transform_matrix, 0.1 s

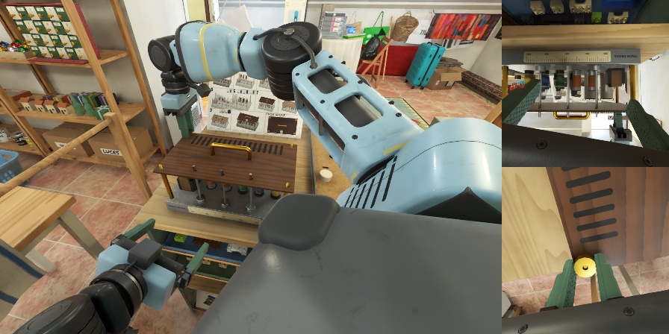R 633 -413 1005, -1 -1 -100, -40 92 0, 25. L 411 -170 954, 33 -83 -45, 94 26 20, 110. Base. Head -55 40. Camera 161 -70 1325, 44 -63 -64, -82 -57 0
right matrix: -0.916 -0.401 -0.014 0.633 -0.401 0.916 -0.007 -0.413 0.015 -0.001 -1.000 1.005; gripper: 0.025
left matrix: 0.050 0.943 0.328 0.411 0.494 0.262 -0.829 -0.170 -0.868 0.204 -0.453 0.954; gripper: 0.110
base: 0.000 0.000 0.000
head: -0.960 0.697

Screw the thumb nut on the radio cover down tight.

right matrix: -0.916 -0.400 -0.014 0.633 -0.400 0.916 -0.007 -0.413 0.015 -0.001 -1.000 1.005; gripper: 0.037
head: -0.958 0.697
